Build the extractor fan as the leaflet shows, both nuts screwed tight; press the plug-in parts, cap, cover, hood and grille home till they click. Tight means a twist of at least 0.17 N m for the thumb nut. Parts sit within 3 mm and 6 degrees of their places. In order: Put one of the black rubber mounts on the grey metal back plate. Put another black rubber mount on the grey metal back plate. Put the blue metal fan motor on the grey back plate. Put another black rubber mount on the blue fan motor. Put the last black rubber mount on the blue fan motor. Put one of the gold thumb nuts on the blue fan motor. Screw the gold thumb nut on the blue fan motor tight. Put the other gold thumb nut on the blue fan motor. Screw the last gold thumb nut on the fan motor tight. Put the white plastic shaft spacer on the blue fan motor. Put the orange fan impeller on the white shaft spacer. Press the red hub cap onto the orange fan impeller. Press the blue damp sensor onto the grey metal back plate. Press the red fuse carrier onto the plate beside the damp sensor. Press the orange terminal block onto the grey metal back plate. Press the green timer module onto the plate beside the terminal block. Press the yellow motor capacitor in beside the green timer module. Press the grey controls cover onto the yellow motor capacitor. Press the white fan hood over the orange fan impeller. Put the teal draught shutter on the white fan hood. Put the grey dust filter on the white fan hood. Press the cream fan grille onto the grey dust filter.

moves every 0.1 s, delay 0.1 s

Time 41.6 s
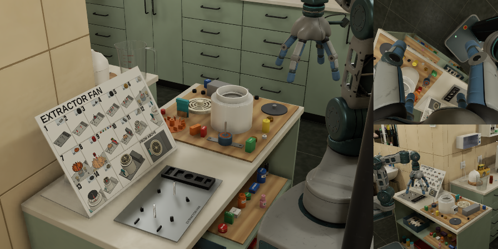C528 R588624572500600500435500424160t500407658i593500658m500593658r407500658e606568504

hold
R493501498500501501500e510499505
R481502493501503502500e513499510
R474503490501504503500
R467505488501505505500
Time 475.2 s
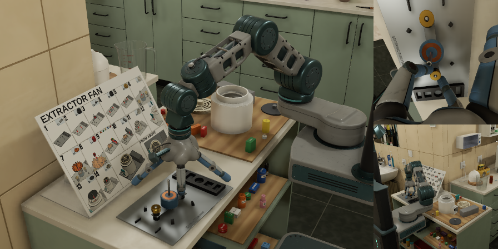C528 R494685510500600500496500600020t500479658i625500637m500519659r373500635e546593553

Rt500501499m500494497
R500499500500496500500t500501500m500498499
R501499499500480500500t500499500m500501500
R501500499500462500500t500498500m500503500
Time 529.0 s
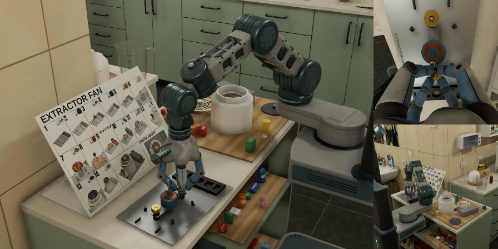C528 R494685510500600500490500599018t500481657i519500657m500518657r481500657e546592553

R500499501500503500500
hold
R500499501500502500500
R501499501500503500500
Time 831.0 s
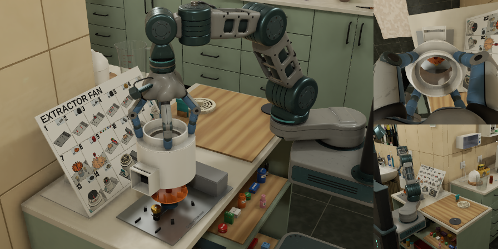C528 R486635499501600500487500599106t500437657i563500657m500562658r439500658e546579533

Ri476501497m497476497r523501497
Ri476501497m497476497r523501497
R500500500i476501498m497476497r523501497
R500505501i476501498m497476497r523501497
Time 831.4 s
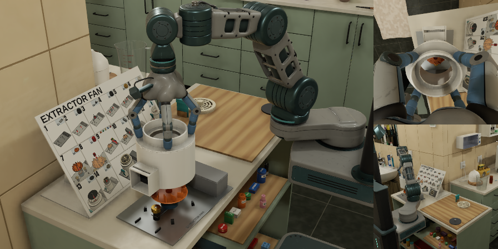C528 R486635499500600500487500599106t500437657i563500657m500562658r439500658e547579533

R500510501i476501497m497476497r523501497e491510502
R500512502i476501497m497476497r523501497
R501512500i476501498m497476497r524501497
R501513500i476501498m497476497r524501497
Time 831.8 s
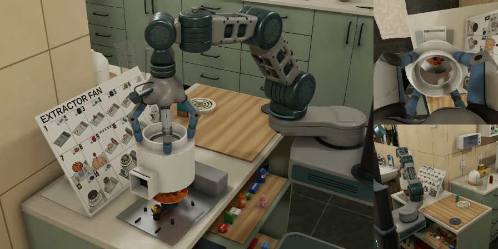C528 R486638499500600500487500599106t500437657i563500657m500562658r439500658e544582534

R501512500i476501498m497476497r524501497
R501512500i476501497m497476497r524501497
R501512501i476501497m497476497r524501497
R500512501i476502498m497476497r524502497
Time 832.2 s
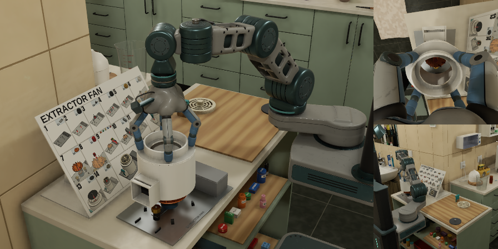C528 R486644499500600500487500599106t500437657i563500658m500562658r439500658e542588535

R500512500i476502498m497476497r524502497
R500507500500500499500i476502498m497476497r524502497
Ri476502498m497476497r524502497
Ri476502498m497476497r524502497
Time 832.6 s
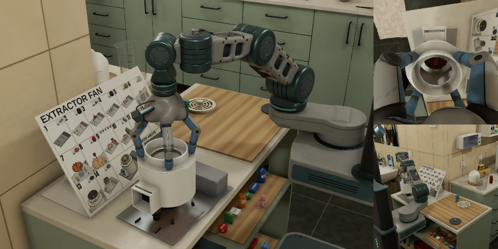C528 R486649499500600500487500599106t500437657i563500658m500562658r439500658e541593535

Ri476502498m497476497r524502497
Ri476502498m497476497r524502497
Ri476502498m496476497r524502497
R501500500i476502498m496476497r524502497
R501502500i477502498m496476497r524502497
R500503500i477502498m496476497r524502497
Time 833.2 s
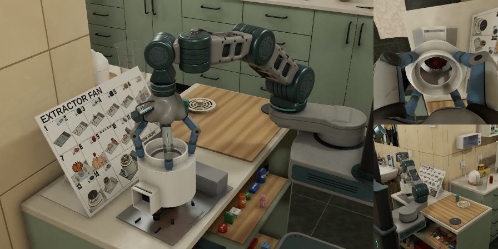C528 R486649499501600500487500599106t500437657i563500658m500562658r439500658e541593535

R500504500i477502498m496476497r524502497
R500505500i477502498m496476497r524502497
R500505501i477502498m496476497r524502497
R500504500i477502498m496476497r524502497
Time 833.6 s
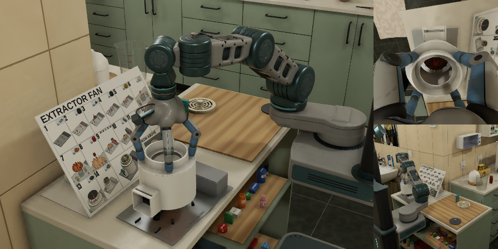C528 R486651499501600500488500599106t500437657i563500658m500562658r439500658e541595535

R501502500i477502498m496476497r524502497
R501502500i477502498m496476497r524502497
R500502500i477502498m496476497r524502497
R500502500i477502498m496476497r524502497
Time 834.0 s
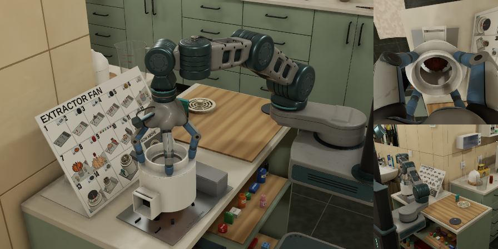C528 R486653499501600500488500599106t500437657i563500658m500562658r439500658e540597535

Ri477502498m496476497r524502497
R500501501i477502498m496476497r524502497
R500502501i477502498m496476497r524502497
R500502500i477502498m496476497r524502497
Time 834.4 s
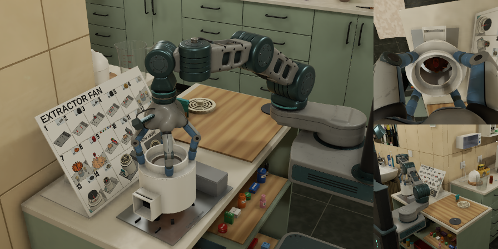C528 R486654499501600500487500599106t500437657i563500658m500562658r439500658e540598535

R501501500i477502498m496476497r524502497
R501501500i477502498m496476497r524502497
R500502500i477502498m496476497r524502497
R500502500i477502498m496476497r524502497
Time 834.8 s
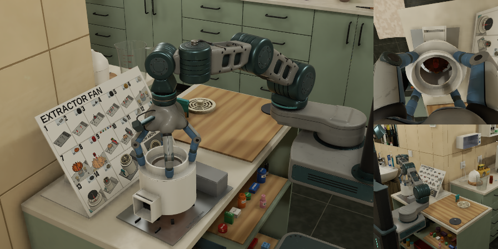C528 R486655499501600500487500599106t500437657i563500658m500562658r439500658e540599535

R500502500i477502498m496476497r524502497
Ri477502498m496476497r524502497
R500501501i477502498m496476497r524502497
R500502500i477502498m496476497r524502497
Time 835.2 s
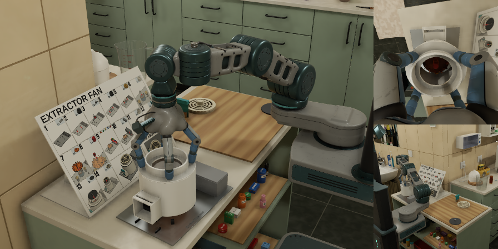C528 R486656499501600500487500599106t500437657i563500658m500562658r439500658e540600535

R500502500i477502498m496476497r524502497
R501502500i477502498m496476497r524502497
Ri477502498m496476497r524502497
R500501500i477502498m496476497r524502497
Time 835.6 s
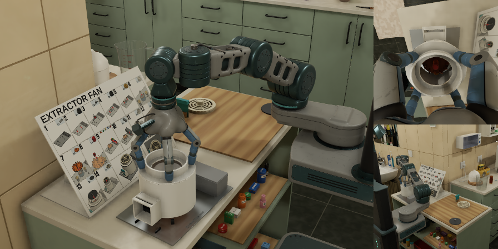C528 R486658499501600500487500599106t500437657i563500658m500562658r439500658e540601535

R500502500i477502498m496476497r524502497
R500502501i477502498m496476497r524502497
R500501501i477502498m496476497r525502497
R500501500i477502498m496476497r525502497
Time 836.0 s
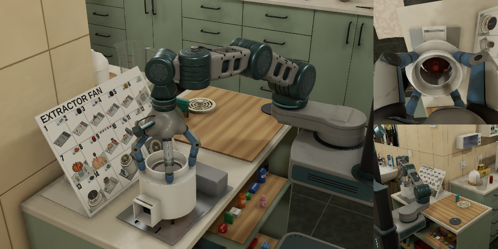C528 R486659499501600500488500599106t500437657i563500658m500562658r439500658e540602535

R501502500i477502498m496476497r525502497
R501502500i477502498m496476497r524502497
R500502500i477502498m496476497r524502497
R500502500i477502498m496476497r525502497
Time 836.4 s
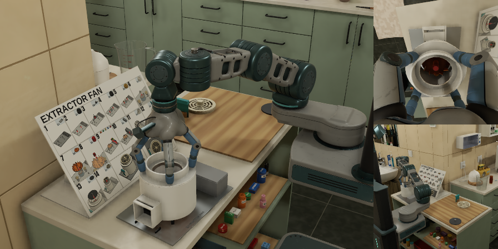C528 R486660499501600500488500599106t500437657i563500658m500562658r439500658e540604535

Ri477502498m496476497r525502497
R500501501i477502498m496476497r525502497
R500502500i477502498m496476497r525502497
R500502500i477502498m496476497r525502497
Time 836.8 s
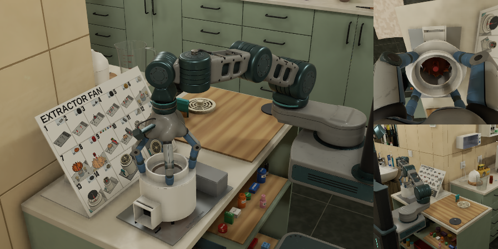C528 R486661499501600500487500599106t500437657i563500658m500562658r439500658e540605535

R501501500i477502498m496476497r525502497
R501501500i477502498m496476497r525502497
R500502500i478502498m496476497r525502497
R500502501i478502498m496476497r525502497
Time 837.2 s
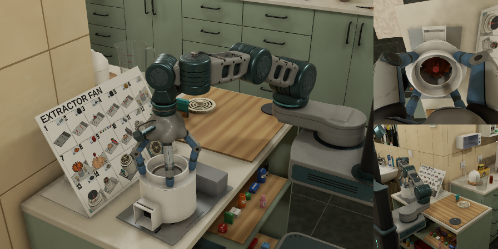C528 R486662499501600500487500599106t500437657i563500658m500562658r439500658e540606534

R500501501i478502498m496476497r525502497
R500501500i478502498m496476497r525502497
R500502500i478502498m496476497r525502497
R500502500i478502498m496476497r525502497
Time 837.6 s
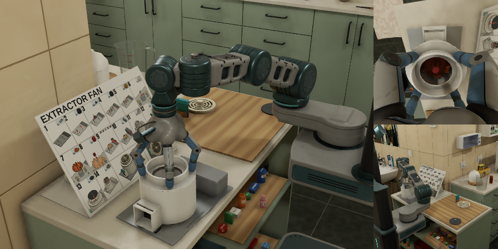C528 R486663499501600500488500599106t500437657i563500658m500562658r439500658e540607534

R500501500500500501500i478502498m496476497r525502497
R500501500i478502498m496476497r525502497
R500502500i478502498m496475497r524502497
R500503500i478502498m496475497r524502497
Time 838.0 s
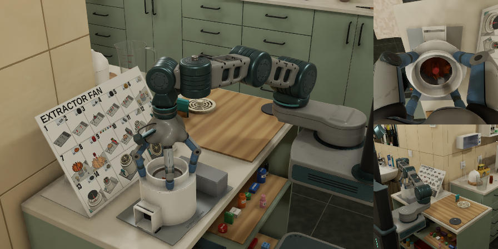C528 R486664499500600500488500599105t500437657i563500658m500562658r439500658e540608534

R500499500i478502498m496475497r524502497
Ri478502498m496475497r525502497
Ri478502498m496475497r524502497
Ri478502498m496475497r524502497
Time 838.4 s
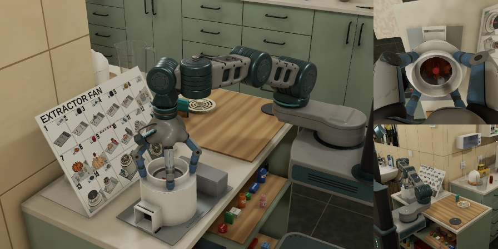C528 R487664499500600500488500599105t500438657i563500658m500562658r439500658e540608535

Ri478502498m496475497r524502497
Ri478502498m496475497r524502497
Ri478502498m496475497r524502497
Ri478502498m496475497r524502497
R499499500i478502498m496475497r524502497
Ri478502498m495475497r524502497
Ri478502498m495475497r524502497
Ri478502498m495475497r524502497
Ri478502498m495475497r524502497
Ri478502498m495475497r524502497
Ri478502498m495475497r524502497
Ri478502498m495475497r524502497
Ri478502498m495475497r524502497
R499498500i478502498m495475497r524502497
Ri478502498m495475497r524502497
Ri478502498m495475497r524502497
R499497501i478502498m495475497r524502497
Ri478502498m495475497r524502497
R500499500i478502498m495475497r524502497
Ri478502498m495475497r524502497
Ri478502498m495475497r525502497
Ri478502498m495475497r525502497
Ri478502498m495475497r525502497
Ri479502498m495475497r524502497
R499500500t500509499i485502499m497482498r517502498
Rt500503500i496500500m499495500r505500500
Rt500499500i501500500m500501500r499500500
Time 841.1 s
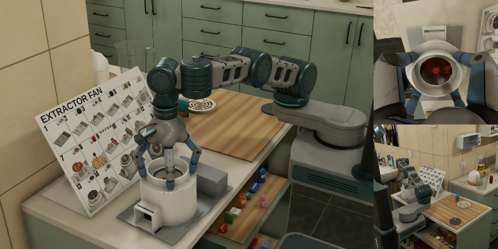C528 R487664499500600500488500599106t500437657i563500657m500562658r439500658e540608535

Rt500497500i503500500m500503500r497500500
R499500501t500495500i505500500m500505500r494500500
Rt500490500i510500500m500510500r490500500
Rt500493500i507500500m500508500
Ri503500500m500505500r495500500
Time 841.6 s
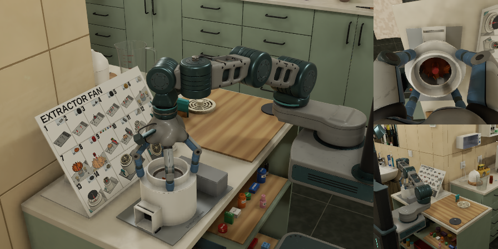C528 R486664499500600500488500599122t500429657i571500658m500570658r430500658e540608535

Rm500501500
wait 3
R501491500
R501483500
R501479500
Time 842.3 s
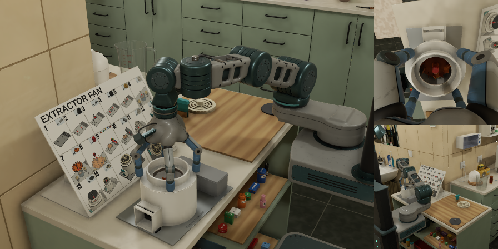C528 R486663499500600500487500599126t500427657i572500658m500573658r427500658e540607535

R501480499
R500480499
R500481500
R501488500
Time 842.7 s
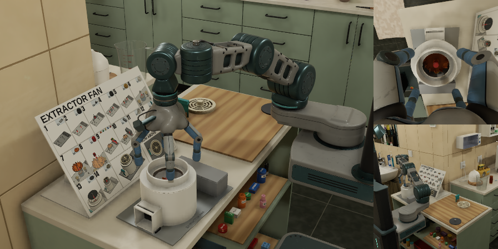C528 R486654499500600500487500599126t500427657i572500658m500573658r427500658e541598535

hold
hold
hold
Rt500499500i503500500m500501500r497500500
Rt500494501i517500498m500506501r486500498
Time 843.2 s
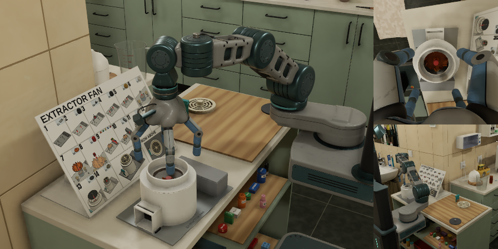C528 R487651499500600500488500599127t500427657i572500658m500573658r427500658e541595535

Rt500487501i532500493m500514501r470500494
Rt500486501i542500485m500517500r461500487
Rt500487499i536500482m500515499r465500484
Rt500492499
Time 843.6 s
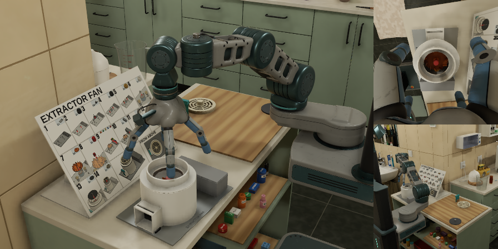C528 R487651499500600500487500599156t500413658i609500649m500588658r394500650e541595535

Ri510500492
Rr494500495
hold
R503499509500499500500t500512500m500488500
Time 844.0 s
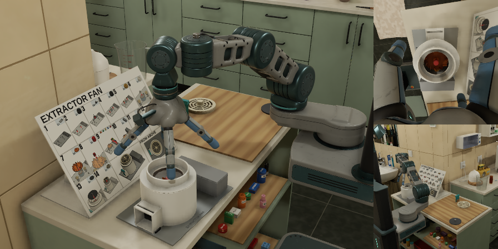C528 R487651499500600500487500599160t500407657i623500638m500594657r378500640e541595535

R510497524501496499500
R516496535501494499500t500511499m500489499r499500499
R518496538501494499500t500511499m500490499
R517496538502494498500t500512500m500489500
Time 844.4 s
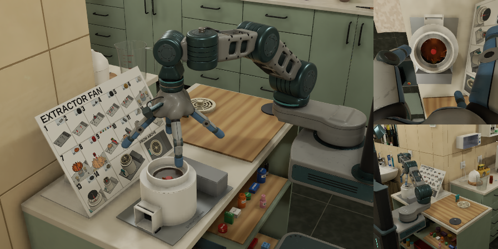C528 R491650510500600501481499598142t500420657i624500638m500581658r376500638e545593542

R517497538502494498500t500513500m500488500
R518497538501494498500t500513500m500488500
R518496539501494498500t500512500m500488500
R518496538502493498500t500512500m500488500
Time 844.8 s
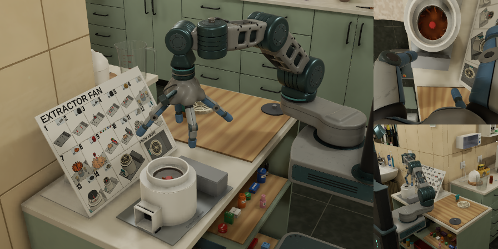C528 R499649526502600503472498596111t500437657i624500638m500567658r376500638e553591554

R517497537502493498500t500512500m500488500
R517497537502494499500t500510500m500488500
R517497538502494499500t500505500m500489500
R518496538502494498500t500503500m500495500
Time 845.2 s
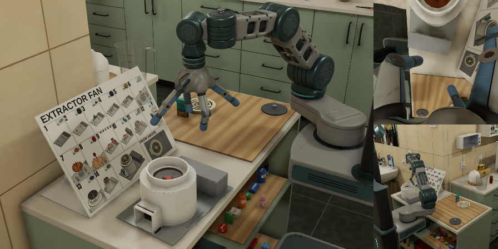C528 R506647542503600506463496593083t500451657i624500638m500553658r376500638e562587565

R518497538501494498500t500501500m500499500
R513499539501494498500t500505499i499500501m500494499r502500502
R505502542502493497500t500501500i501500500m500499500r500500501
R499504544502493497500t500504500i499500501m500493499r501500501
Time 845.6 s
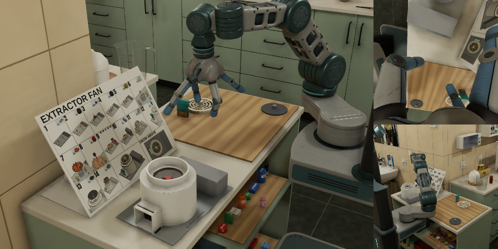C528 R513646559504600508454495589074t500454657i623500638m500548657r377500639e571584575

R497505545502493497500t500498500i501500500m500501500r499500499
R499505545502492498500t500498500m500501500
R498506544502492498500
R498505544502493498500
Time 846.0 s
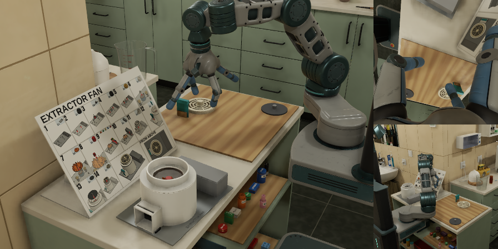C528 R512648578507599511443495582075t500453657i624500638m500547657r376500638e573582583

R498504544502493497500
R497504544502493498500
R497504543502493498500
R498504543502493498500
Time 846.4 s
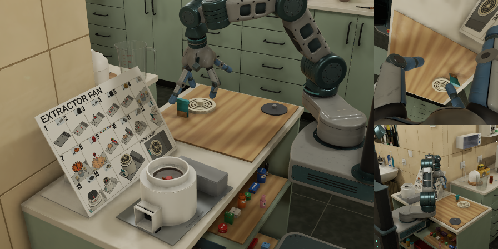C528 R511650598509599514435495575076t500453657i624500638m500547657r376500638e572579590

R498505543503492498500
R493509540503492497500
R484516535502492497500
R476522531501491497500
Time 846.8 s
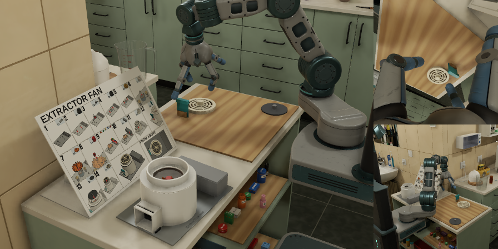C528 R509653616512598518426497567076t500453657i624500638m500547657r376500638e569579595

R473523530501490498500
R473523529502491498500
R474523529502491497500
R480518523502493498500
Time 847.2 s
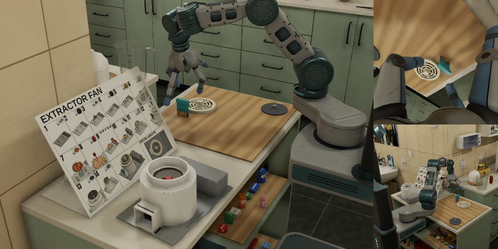C528 R498663629513597521417500556076t500453657i624500638m500547657r376500638e555585598

R490509511
R498501502501499501500
hold
R499500500
